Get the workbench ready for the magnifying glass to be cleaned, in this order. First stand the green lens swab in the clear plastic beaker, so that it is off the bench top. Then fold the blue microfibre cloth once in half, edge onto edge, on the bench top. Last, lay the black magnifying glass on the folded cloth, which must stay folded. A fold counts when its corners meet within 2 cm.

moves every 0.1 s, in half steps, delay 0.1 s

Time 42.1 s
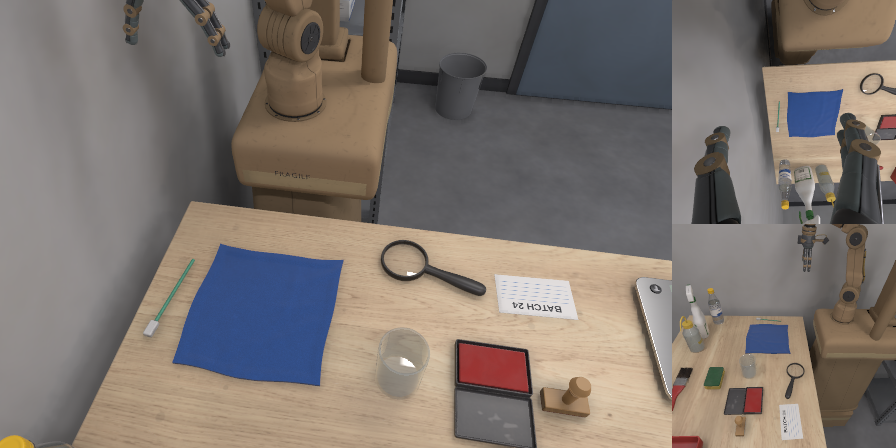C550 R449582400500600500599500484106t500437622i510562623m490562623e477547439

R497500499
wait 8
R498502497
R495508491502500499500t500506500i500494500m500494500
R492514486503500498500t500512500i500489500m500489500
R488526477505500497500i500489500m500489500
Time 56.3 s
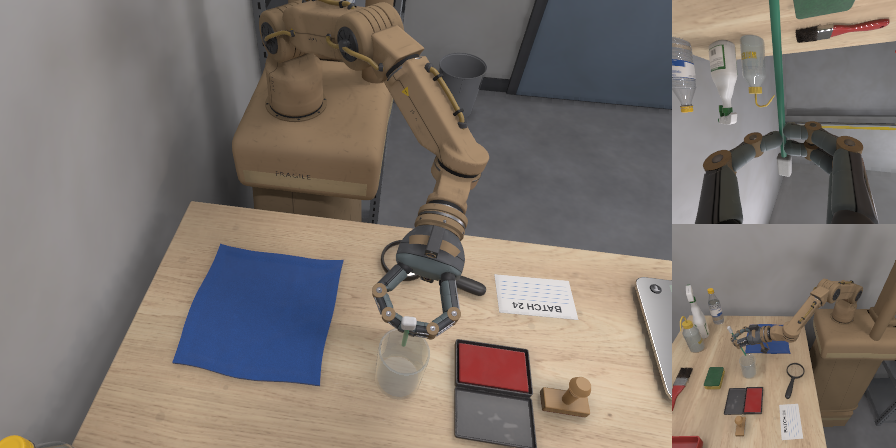C550 R522622312465531411593502464001t500491608i510506608m490506608e513583403

R502568508501500502500
R502574508
R501570509501498502500
R500554507
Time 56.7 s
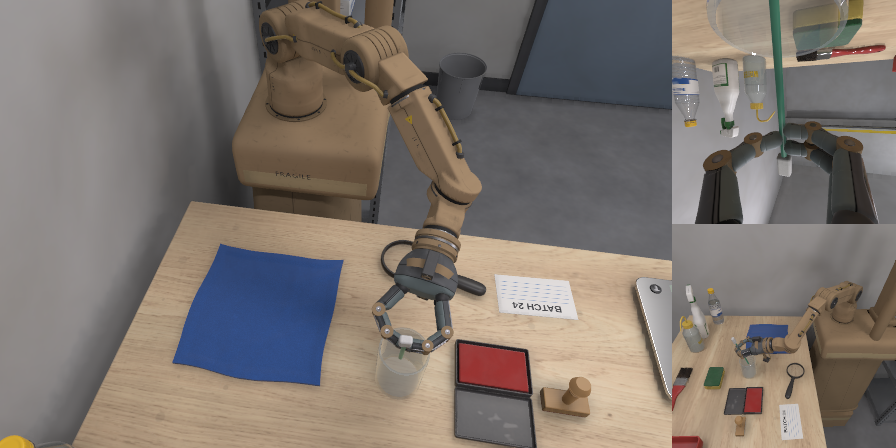C550 R523636314465531411593503464001t500491608i510506608m490506608e515592401

R499538506
R499526503
R499514503
R498506501
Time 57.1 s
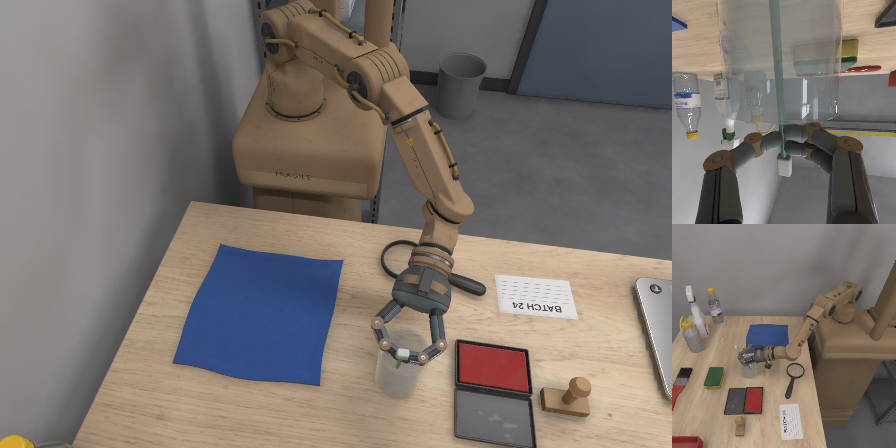C550 R523646315465531411594503465001t500491608i510506608m490506608e516598401

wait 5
R498500501
hold
Rt500505497i500497500m500497500
hold
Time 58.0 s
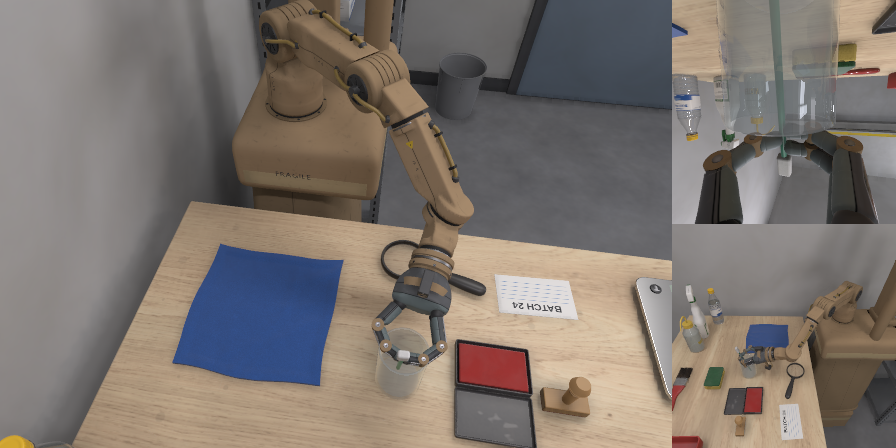C550 R523647315466531411594503465001t500491608i510506608m490506608e516599401

hold
Rt500502499i500498499m500499499
R498498501t500499500i500500499m500500499
Ri500501499m500501499
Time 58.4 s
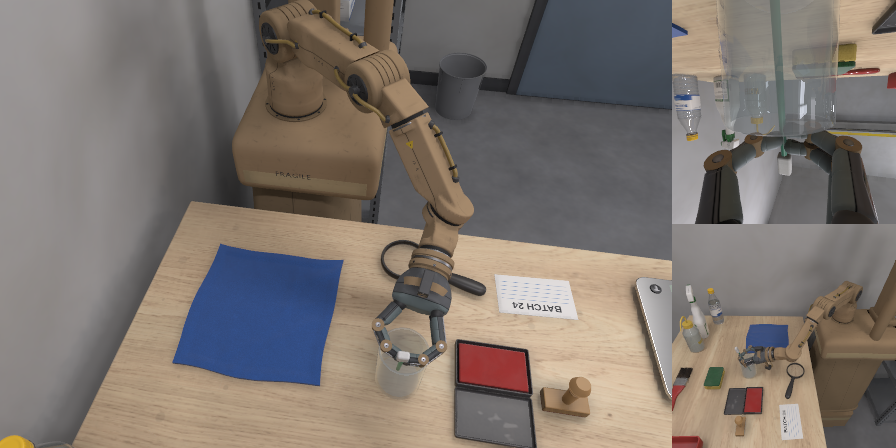C550 R523647315466531411594503465000t500492608i510506610m490506610e516599401

Rt500498500i500502499m500502499
Rt500497500i500503500m500503500
Rt500495500i500506500m500506500
Rt500490500i500511500m500510500
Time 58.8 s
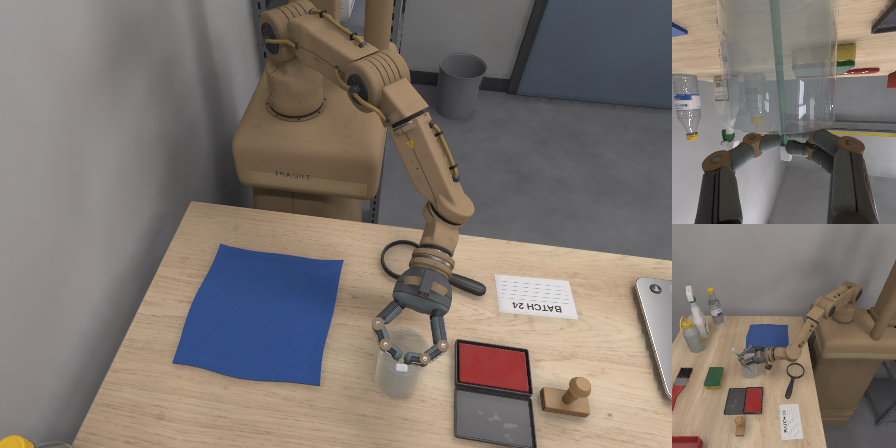C550 R523647315466531411594503465003t500490609i510508609m490508609e516599401

Rt500490499i500512500m500511500
Rt500492500
hold
hold
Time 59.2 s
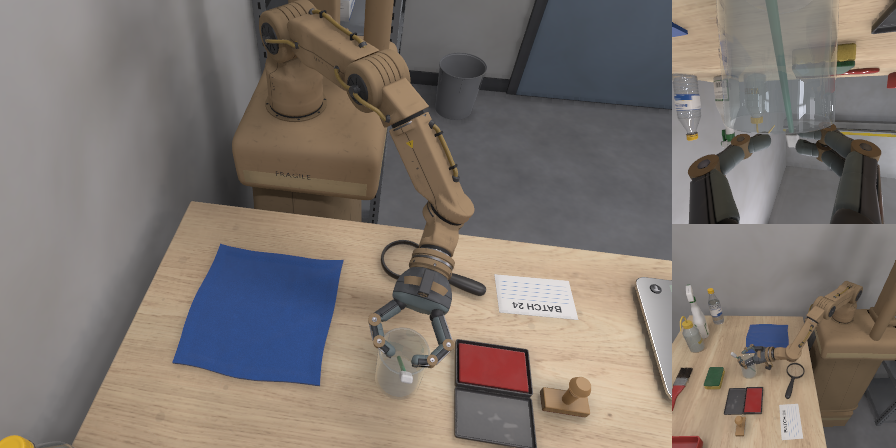C550 R523647315466531411594503465024t500480608i510519609m490518609e516599401

hold
Rm500501500
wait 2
R497500502
hold
R499498503
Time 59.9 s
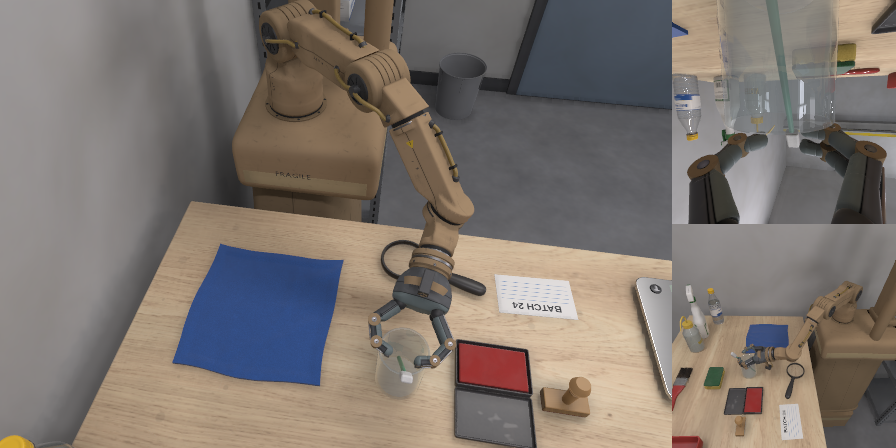C550 R523647315466531411594503465028t500478609i510521609m490521609e516598401

R499498503
R498496504
R502488511
R506474522
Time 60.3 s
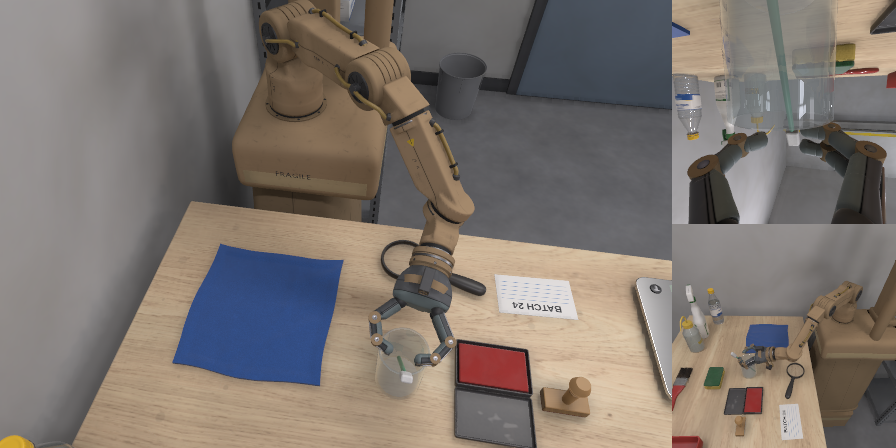C550 R523646316466531411594503465028t500478609i510521609m490521609e516598401

R510462531
R511456538
R509460534
R507468526
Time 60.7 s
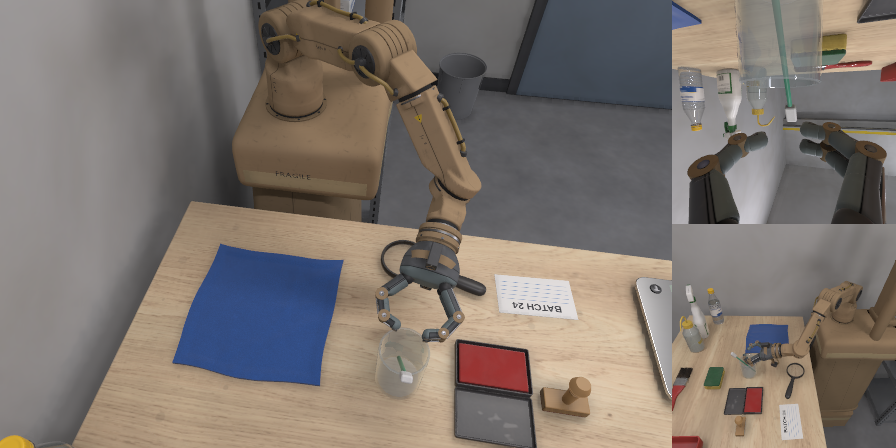C550 R526639322466531411594503465028t500478609i510521609m490521609e518588405

R503480517
R500492507
hold
hold
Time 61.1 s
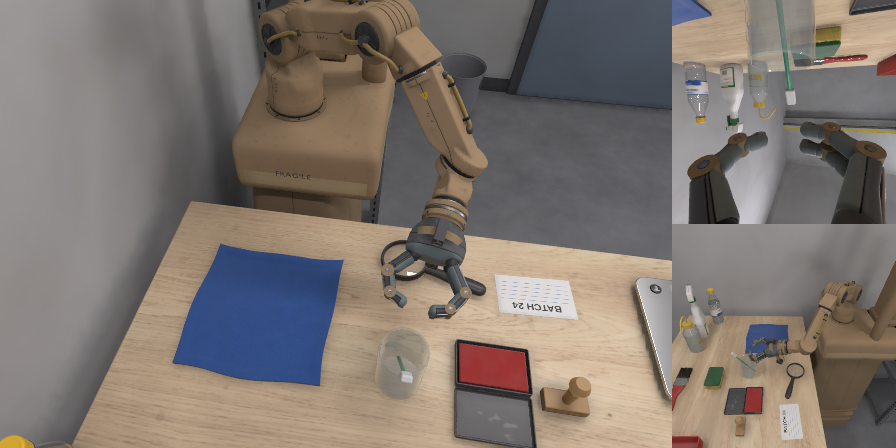C550 R528634327466531411594503465028t500478609i510521609m490521609e518583408

Ri500500501m500500501
Rt500496505i500505505m500505505
Rt500483513i500517513m500518513
Rt500468514i500532514m500532514
Rt500466509i500535509m500535509
Rt500477503i500523503m500523503
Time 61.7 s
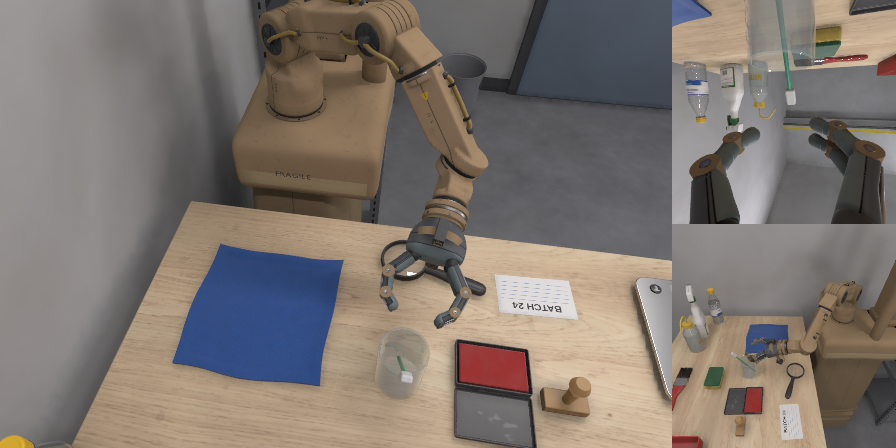C550 R528634327466531411594503465059t500463620i510537621m490537621e518583408

Rt500486499i500513499m500513499
hold
hold
R494500501504502502500t500502500i500497500m500497500
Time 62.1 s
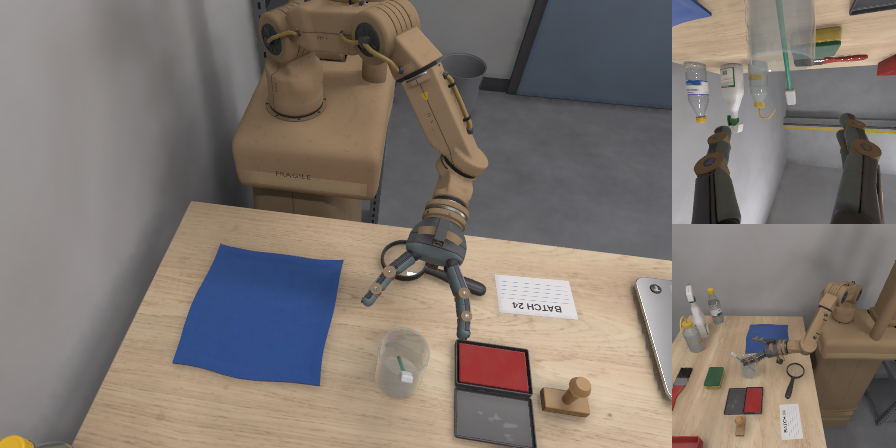C550 R528634327466531411594503465106t500437623i510562623m490562623e518583408

R489500505508504505500t500508500i500491500m500491500
R480502510515506505500t500511500i500488500m500488500
R472506515522508505500t500510499i500489499m500489499
R468508520528508507500t500509499i500489499m500489499
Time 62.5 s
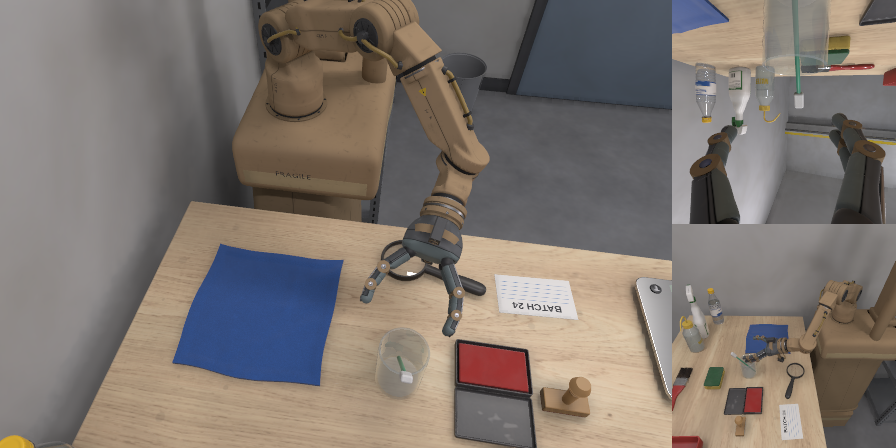C550 R525635328462537415592510462092t500446623i510552624m490552624e518582408

R464510522530508507500t500507500i500489500m500489500
R463512523534508505500t500506500i500488500m500488500
R464514525536506501500t500506500i500487500m500487500
R465516527537506499500t500507500i500488500m500488500
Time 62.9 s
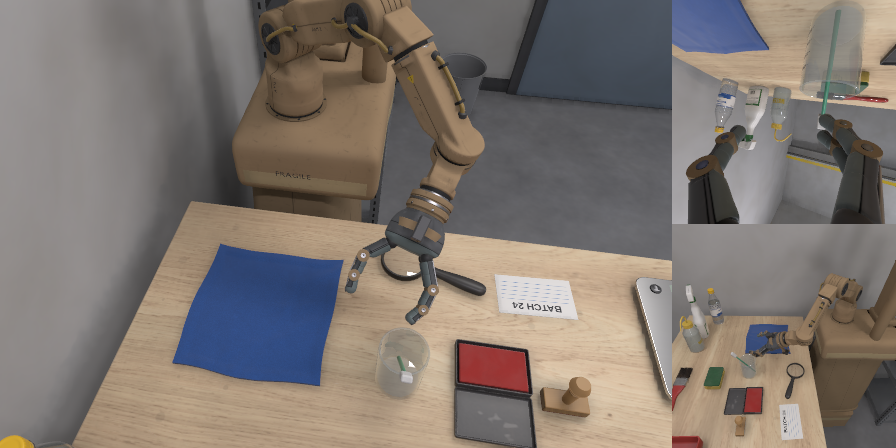C550 R517638334455554429589523461071t500454623i510539623m490539623e515577408

R465516527536504497500t500508500i500488500m500488500
R468518524535502495500t500509500i500488500m500488500
R469522526532502492500t500509500i500495500m500495500
R473524528533502489500t500509500i500495500m500495500
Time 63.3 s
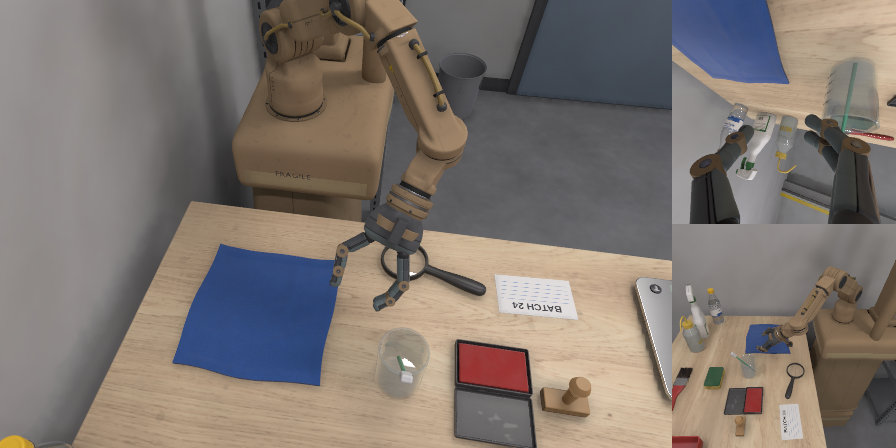C550 R510642340456572446590530467048t500463623i510526623m490526623e510573408

R475524527532502487500t500510500i500497500m500497500
R477524528531500486500t500503499
R478524530531500486500t500514496i500487497m500487497
R481522530530500484500t500504500i500499500m500499500
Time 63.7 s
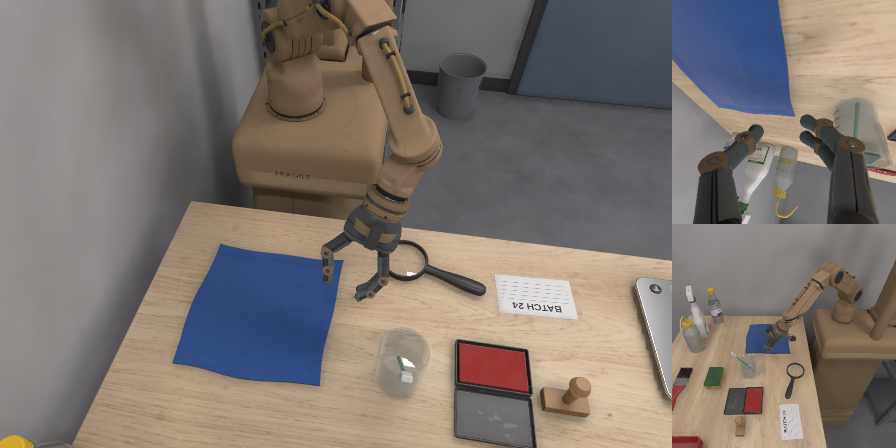C550 R506648347464587466592527474036t500472622i510522623m490522623e505570406

R484522531527498483500t500504500
R485522533526498481500
R486520534526498481500t500500501
R487518532523498481500
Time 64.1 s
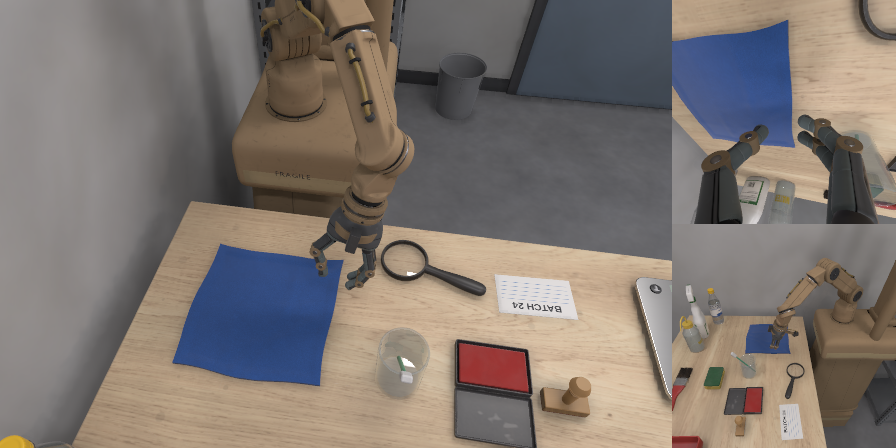C550 R503653354477596485596519480029t500477622i510521623m490521623e500569405

R488518531522498482500
R491520524517498485500
R494526518513498487500
R496530512508500490500
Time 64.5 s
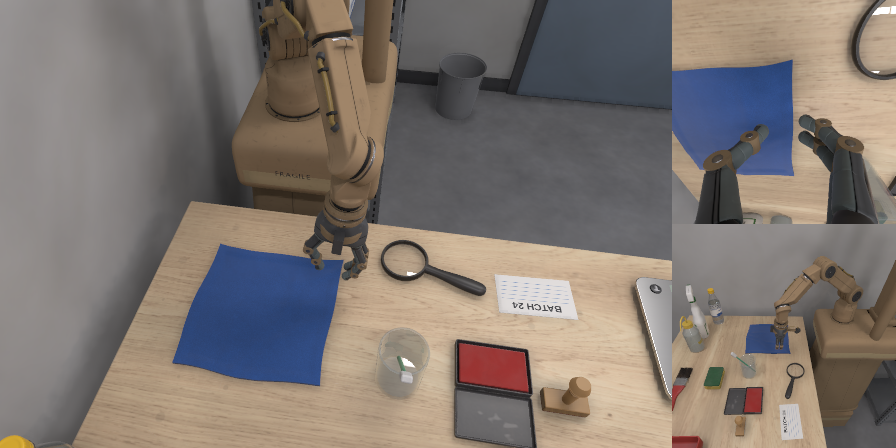C550 R501658361490599498598510484030t500477622i510521623m490521623e495569403

R497532507
R497530502
R498528501
R497520499
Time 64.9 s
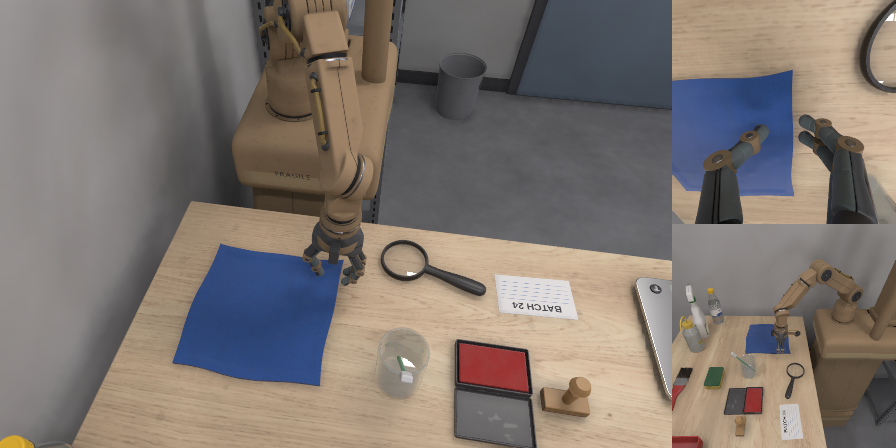C550 R501665362493600501598507484030t500477622i510521623m490521623e494572401

R497510499
R497504499
hold
hold
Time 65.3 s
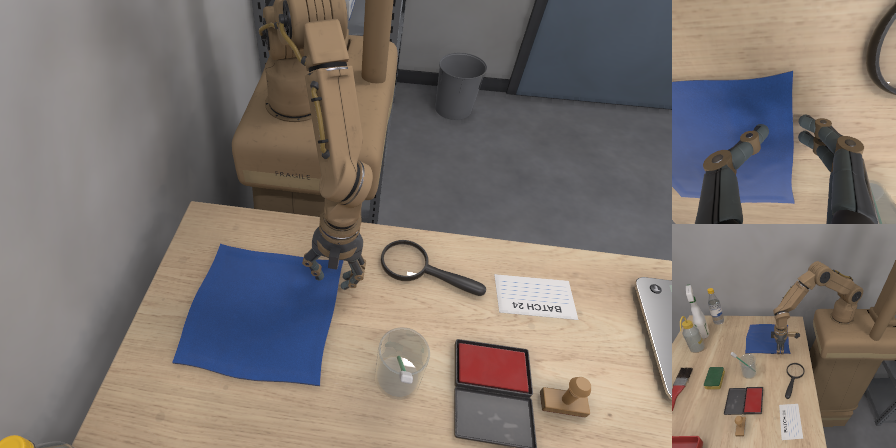C550 R501667362493600501598507484030t500477622i510521623m490521623e495574400

hold
R498504501
R497508502
R495510503
R497512502
R497512499
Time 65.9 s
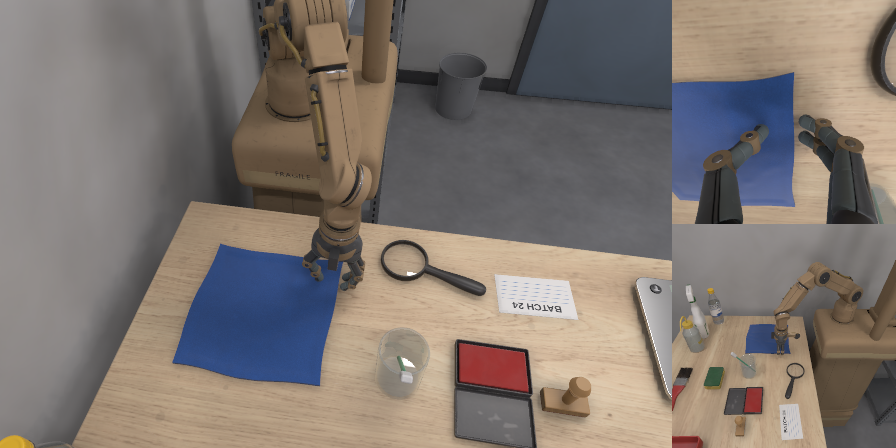C550 R501668362493600501598507484030t500477622i510521623m490521623e495575399

R497510499
R498510501
R498510501
R498512501
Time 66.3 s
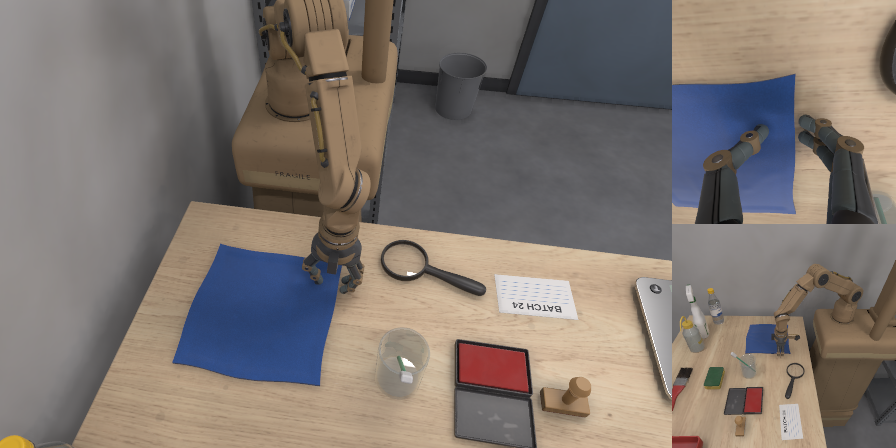C550 R501671362493600501598507484029t500477622i510521623m490521623e495576398

R497500499
Rm500502501
hold
Rt500501499
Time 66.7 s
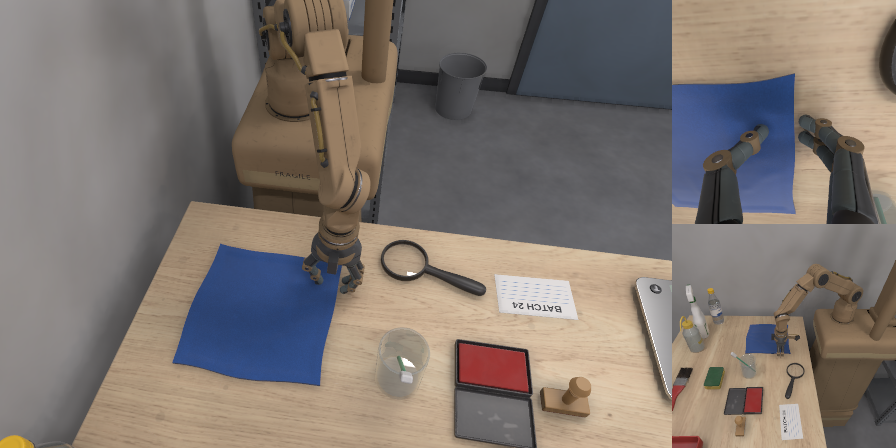C550 R501671362493600501598507484030t500477622i510521623m490521623e495576398

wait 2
Rt500504500i500496500m500496500
hold
Ri500496500m500495500
Rt500504500i500496500m500495500
Rt500504500i500496500m500495500
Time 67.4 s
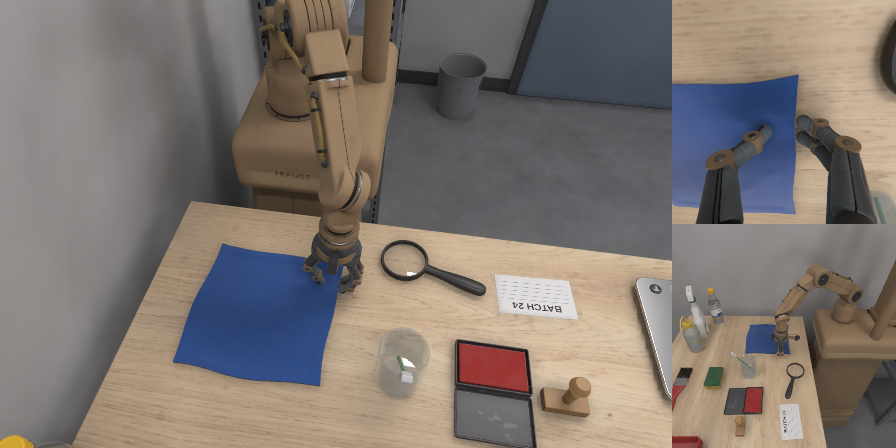C550 R501671362493600501598507484023t500481622i510518623m490518623e495576398

R498502501t500504500i500496500m500495500
R498504501t500504500i500496500m500495500
R497506499t500504500i500496500m500495500
Rt500505500i500496500m500496500
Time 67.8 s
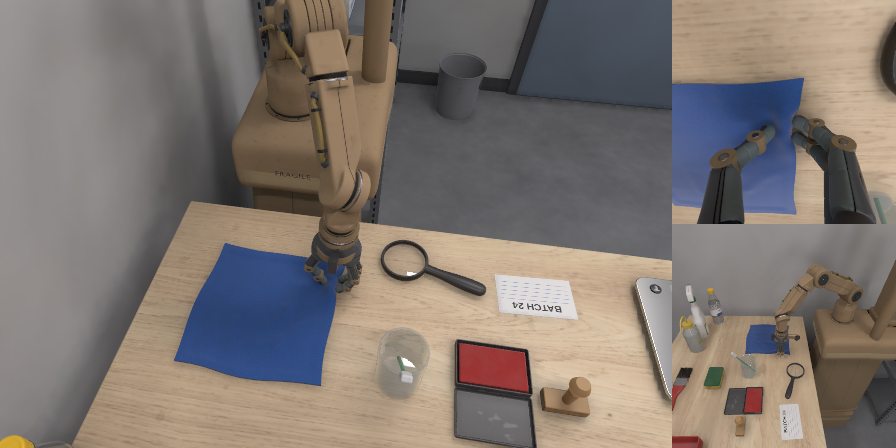C550 R501671362493600501598507484015t500484622i510514623m490513623e495576398

Ri500496500m500496500
Rt500503500i500496500m500496500
R500504500t500499500i500496500m500495500
Ri500496500m500495500
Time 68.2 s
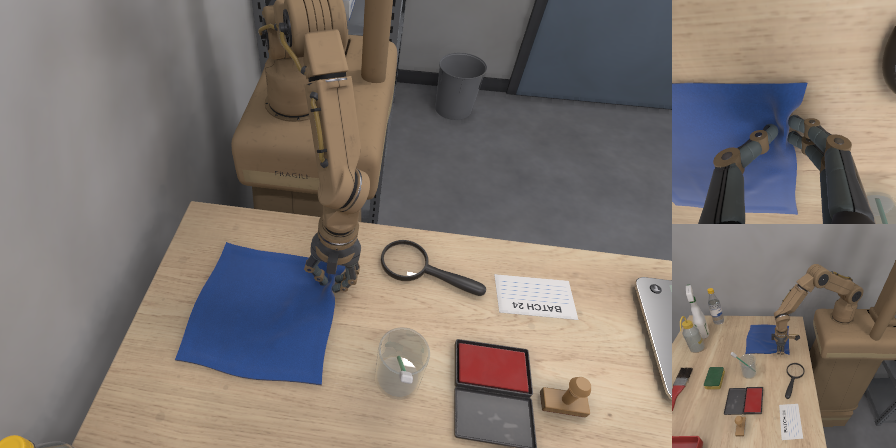C550 R500671363493600501598507484008t500487622i510510623m490509623e495576398

R499504498i500496500m500495500
Ri500496500m500495500
Ri500496500m500495500
Ri500495500m500495500
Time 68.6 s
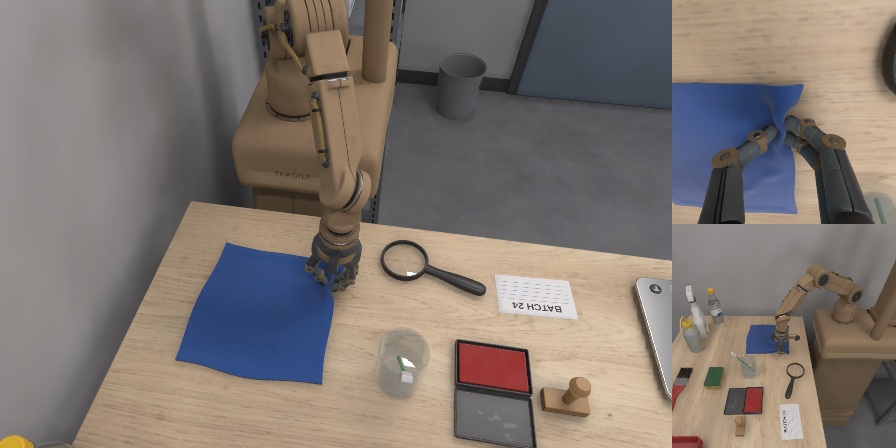C550 R501671362492600501598508484005t500485622i510506623m490504623e495576398

Ri500495500
Ri500495500
Rt500503499i500498499m500497498
Rt500510496i500493496m500492495
Rt500517493i500489494m500487493
